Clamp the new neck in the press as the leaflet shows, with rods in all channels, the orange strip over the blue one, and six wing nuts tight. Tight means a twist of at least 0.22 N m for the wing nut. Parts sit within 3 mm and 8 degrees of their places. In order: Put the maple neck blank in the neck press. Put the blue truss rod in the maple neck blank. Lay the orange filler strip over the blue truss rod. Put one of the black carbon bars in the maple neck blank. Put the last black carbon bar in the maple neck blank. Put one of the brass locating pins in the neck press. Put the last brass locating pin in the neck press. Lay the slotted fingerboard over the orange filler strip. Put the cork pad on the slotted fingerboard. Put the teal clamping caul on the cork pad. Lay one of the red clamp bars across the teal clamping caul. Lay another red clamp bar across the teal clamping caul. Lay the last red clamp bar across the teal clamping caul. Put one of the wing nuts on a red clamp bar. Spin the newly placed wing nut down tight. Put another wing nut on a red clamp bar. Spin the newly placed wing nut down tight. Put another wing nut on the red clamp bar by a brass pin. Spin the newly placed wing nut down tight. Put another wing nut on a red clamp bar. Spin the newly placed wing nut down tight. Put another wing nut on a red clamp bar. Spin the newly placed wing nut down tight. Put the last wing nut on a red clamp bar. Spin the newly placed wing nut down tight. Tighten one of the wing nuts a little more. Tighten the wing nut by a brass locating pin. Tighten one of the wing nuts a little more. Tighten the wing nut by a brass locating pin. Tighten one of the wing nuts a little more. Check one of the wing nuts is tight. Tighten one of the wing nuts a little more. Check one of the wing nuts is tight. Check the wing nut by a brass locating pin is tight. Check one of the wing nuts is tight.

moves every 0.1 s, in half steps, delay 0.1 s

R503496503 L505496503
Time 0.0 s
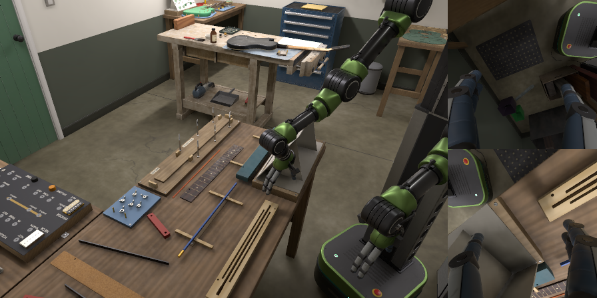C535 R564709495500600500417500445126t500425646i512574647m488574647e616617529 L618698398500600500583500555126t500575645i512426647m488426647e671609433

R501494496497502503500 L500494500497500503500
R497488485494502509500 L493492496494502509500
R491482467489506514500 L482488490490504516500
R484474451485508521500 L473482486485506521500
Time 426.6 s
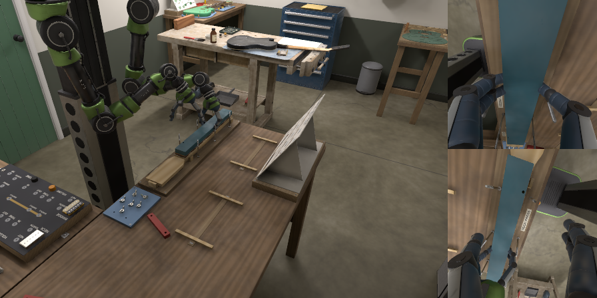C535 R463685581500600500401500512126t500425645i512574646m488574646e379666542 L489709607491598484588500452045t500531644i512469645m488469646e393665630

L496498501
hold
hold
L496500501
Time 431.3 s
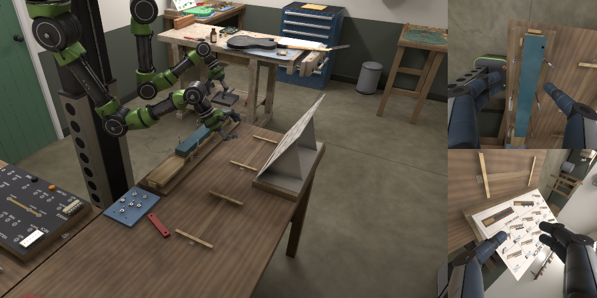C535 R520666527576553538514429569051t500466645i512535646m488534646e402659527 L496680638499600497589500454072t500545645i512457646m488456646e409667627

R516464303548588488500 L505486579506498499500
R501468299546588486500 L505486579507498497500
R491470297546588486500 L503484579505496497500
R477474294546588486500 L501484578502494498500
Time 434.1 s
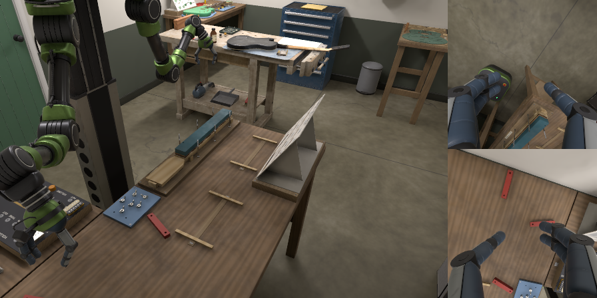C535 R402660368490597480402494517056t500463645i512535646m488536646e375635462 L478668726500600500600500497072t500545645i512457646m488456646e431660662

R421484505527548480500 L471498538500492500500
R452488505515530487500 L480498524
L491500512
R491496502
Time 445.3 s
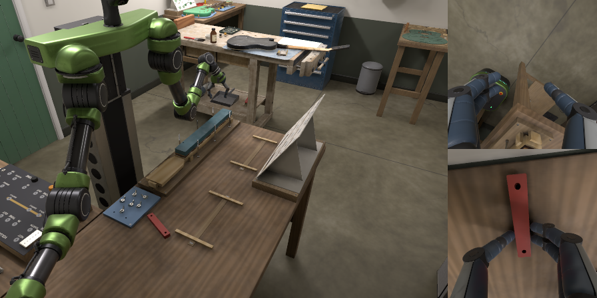C535 R412725327500600500412500548024t500480645i512521646m488521646e392670422 L498713703500600500600500502072t500545645i512457646m488456646e455704635

Rt500499500i500496500m500496500
Rt500503499i500498500m500498500
Rt500513495i500491497m500491497
Rt500523489i500485494m500485494
Rt500526487i500481492m500481492
Rt500524488
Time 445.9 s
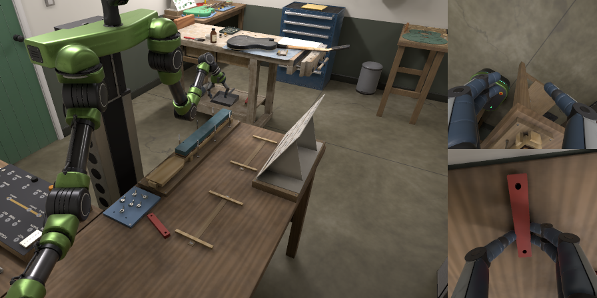C535 R412725327500600500412500548018t500483644i512519646m488519646e392670422 L498713703500600501600500502072t500545645i512457646m488456646e455704635

Ri500480492m500479492
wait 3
R500490502e500496502 L500492502e500494500
R500480502e500484502 L500482502e500482500
R500466502e500470502 L500468502e500468500
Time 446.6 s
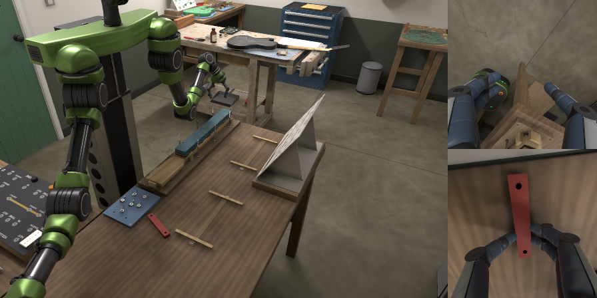C535 R412725327500600500412500548018t500484644i512519646m488519646e392670422 L498712703500600501600500502072t500545645i512457646m488456646e455704635

R500454502e500458500 L500458502e500456500
R498442502e500452500 L500446502e502450502
R498434502e500450500 L498438502e503446505
R498436502e500448500 L498440502e501446504
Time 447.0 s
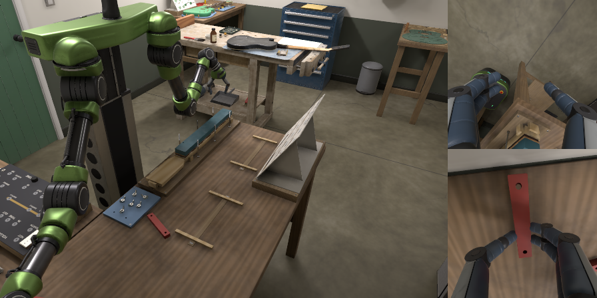C535 R412717327500600500412500548018t500484644i512519646m488519646e392664422 L498705703500600501600500502072t500545645i512457646m488456646e455698635

R500440502e500448500 L498446502e500446502
R500444502e500448500 L500448502e500448500
R500446502e500448500 L500452502e500448500
R500444502e500448500 L500450502e500448500
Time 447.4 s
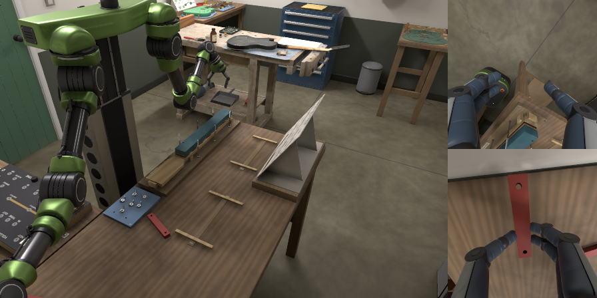C535 R412707327500600500412500548018t500484644i512519646m488519646e392655422 L498695703500600501600500502072t500545645i512457646m488456646e455689636

R500446502e500448500 L500450502e500448498
R500444502e500448500 L498448502e500448500
R498446502e500450500 L498448502e500448500
R498446502e500450500 L497450503e500448500
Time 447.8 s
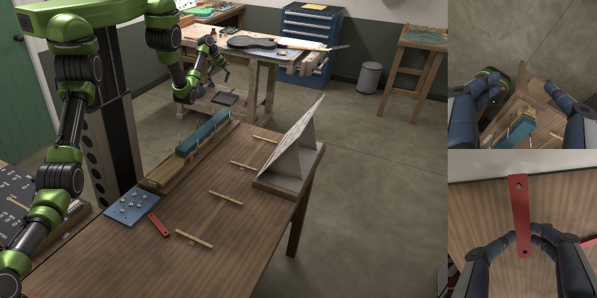C535 R412699327500600500412500548018t500484644i512519646m488519646e392647422 L498686703500600501600500502072t500545645i512457646m488456646e455680636

R498448502t500522490i500479491m500479491e500450500 L499452504e500448498
R500446502e500448500 L499450504e500448500
R500446502e500448500 L500448502e500448500
R500448502e500450500 L500450502e500448498
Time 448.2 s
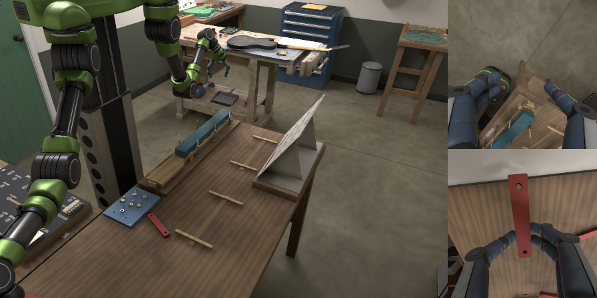C535 R412690327500600500412500548018t500484644i512519646m488518646e392638422 L498678703500600500600500502072t500545645i512457646m488456646e455671636

R500448502e500450500 L500452502e500450498
R500446502e500450500 L498450502e500450498
R498448502e500450502 L498452502e500450498
R498446502e500450502 L498450502e500448498
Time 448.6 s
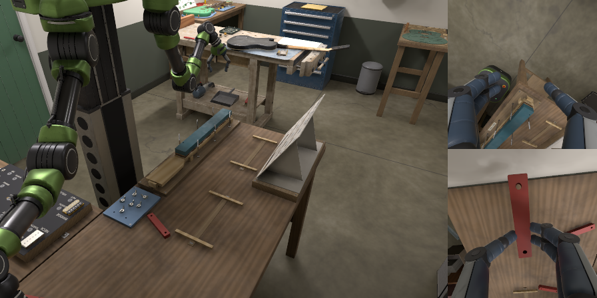C535 R412682327500600500412500548018t500484644i512519646m488518646e392629422 L498669703500600501600500502072t500545645i512457646m488456646e455663636

R498448502e500450502 L500452502e500448498
R499448504e500450502 L499452504e500448498
R499454504e500448502 L499458504e499450496
R500464502e500456500 L498468502e497458493
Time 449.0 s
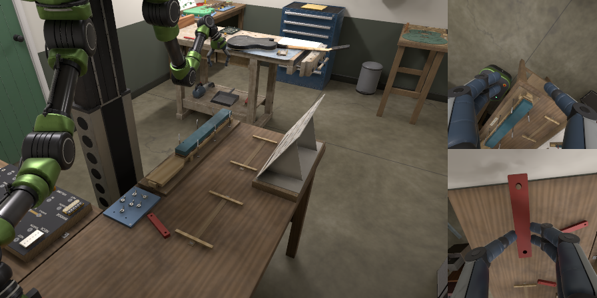C535 R412674327500600500412500548018t500484644i512519646m488518646e392621422 L498661703500600501600500502072t500545645i512457646m488456646e455654636

L498482502
hold
hold
hold
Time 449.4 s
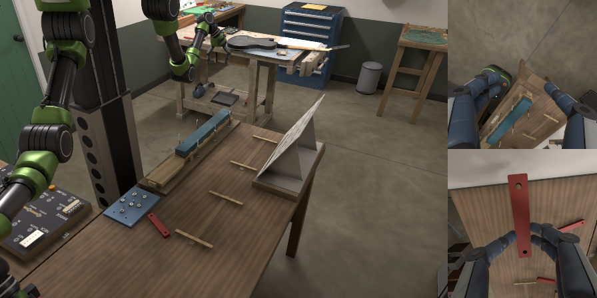C535 R412671327500600500412500548018t500484644i512519646m488518646e392615422 L498658703500600500600500502072t500545645i512457646m488456646e455649635

R503496521498498500500
R508498545498496500500
R515504577500492500500
R522504601500490500500
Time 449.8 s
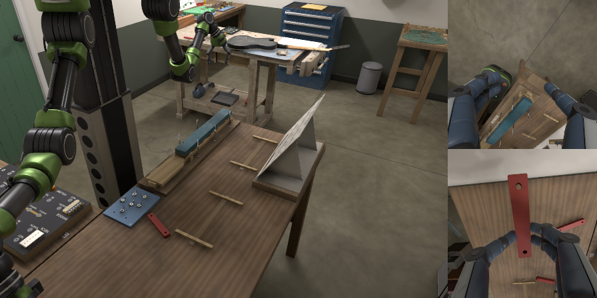C535 R413671331500600500412500547018t500484644i512519646m488518646e392619424 L498658702500600501600500502072t500545645i512457646m488456646e455649635

R528506621500488500500 L499500504
R533508633500486500500
R534508637500486500500
R534510639502486500500
